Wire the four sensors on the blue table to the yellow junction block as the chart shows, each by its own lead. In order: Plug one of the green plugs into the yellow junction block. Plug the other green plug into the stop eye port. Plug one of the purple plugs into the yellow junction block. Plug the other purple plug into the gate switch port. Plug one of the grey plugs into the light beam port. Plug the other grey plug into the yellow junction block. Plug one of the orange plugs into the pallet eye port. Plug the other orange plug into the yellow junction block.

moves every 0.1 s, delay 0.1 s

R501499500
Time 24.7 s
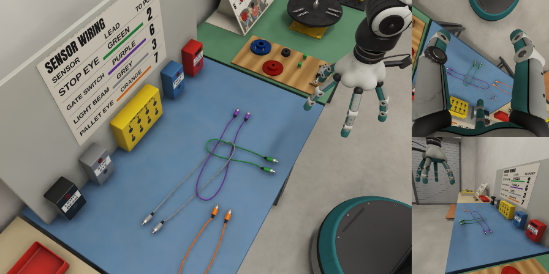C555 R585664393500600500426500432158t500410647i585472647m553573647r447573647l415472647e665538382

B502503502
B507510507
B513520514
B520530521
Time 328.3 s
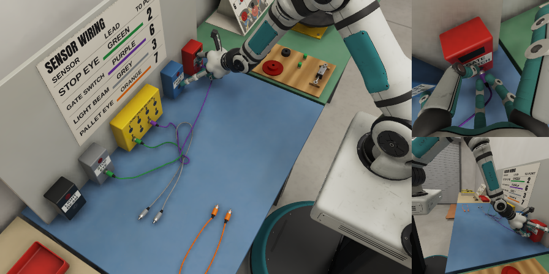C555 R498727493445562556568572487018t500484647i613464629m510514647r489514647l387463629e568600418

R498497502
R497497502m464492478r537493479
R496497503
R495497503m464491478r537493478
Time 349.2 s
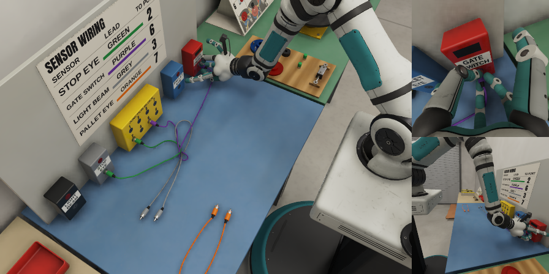C555 R498729494427544551553585503009t500493643i590471645m510507645r489514646l411471645e569608428

Rt500487504i521493486m502508501r500502500l478493486
R502500499t500486504i518494487m502509501r499503500l485495489
Rt500486504m502510502l492498493
Rt500495501m501505501r500503500l495499495
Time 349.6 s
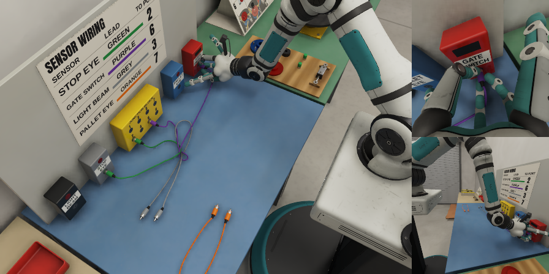C555 R498729494427545551553585503023t500481646i611464631m512515646r488515647l391465633e569608428

Rm500502501
Rt500497501m501501500r499504500
R502499499t500494501m502502500r497506500
R503499498t500495501m501501500r498504500
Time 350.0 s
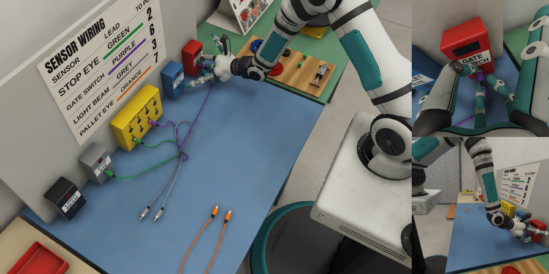C555 R498729494427545551553585503026t500480646i612463630m512518647r487517646l388464629e570608428

R504499498t500492501m503503500r496507500
R504499498t500491500m503504500r496508500
Rt500495500r495508500
Rt500499500r496507501
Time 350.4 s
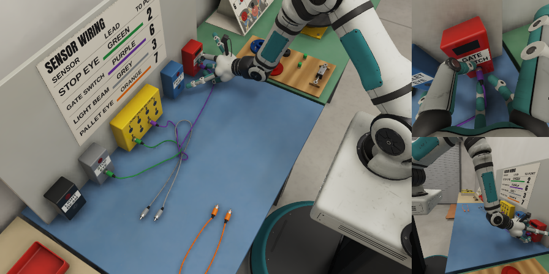C555 R500729493427545551553585503039t500470647i612463630m515521647r484522646l387464629e570608428

Rt500502500
Rt500502500
R502500499t500502500m499498500r499502501
Rt500504500m498497500r502498501
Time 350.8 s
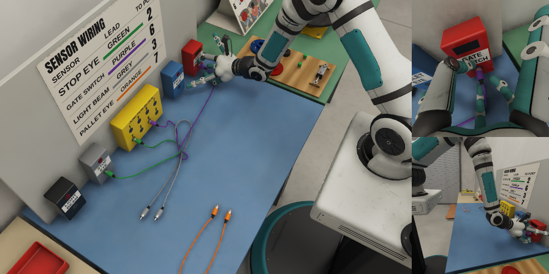C555 R500729493427545551553585503042t500472647i612463630m516522647r482525646l387464629e570608428

R501500498t500505500m497496500r503496501
R500500498t500505500m497496500r503496500
R500500498t500504500r503495500
Rr503495500
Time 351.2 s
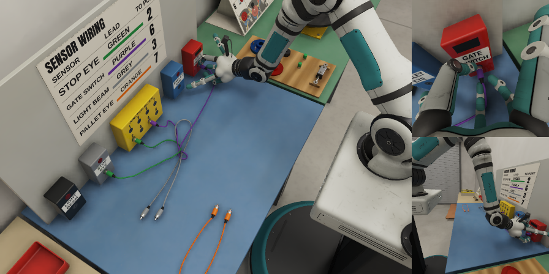C555 R500729493427545551553584503031t500478647i612463630m513518647r485521647l387464629e570608428

R500499499t500505498m497496498r503496498l501500501
Rt500502500m499499500r501499500l500499500
Rt500504500m497497500r502497500
Rr502498501
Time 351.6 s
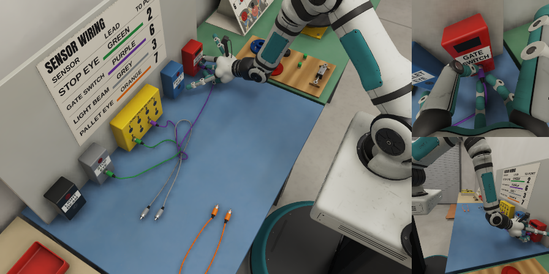C555 R499729493427545551553585503025t500481646i612463630m512516647r487517647l387463629e570608428

Rr503496500
Rt500506497m497495497r504496497l501501502
Rt500501500m500499500r502498500l500501500
hold
